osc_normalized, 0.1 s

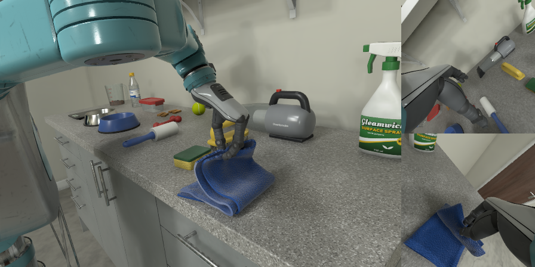R 417 -415 96, -2 14 -99, 16 -98 -14, 1, tips 15 35 125, 21 51 126, 3 51 126. L 473 -23 344, 0 0 -100, -100 0 0, 96, tips 15 12 123, 21 -106 124, 4 -106 125. Camera 68 -784 291, 58 76 -29, 77 -63 -11

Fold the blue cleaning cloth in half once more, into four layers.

[0.000, 0.000, 0.000, 0.000, 0.000, 0.000, 1.00, 0.000, 0.000, 0.000, 0.000, 0.000, 0.000, 0.000, 0.000, 0.000, 0.000, 0.000, 0.000, 0.000, 0.000, 0.000, -1.00, 0.000, 0.000, 0.000, 0.000, 0.000, 0.000, 0.000, 0.000, 0.000]
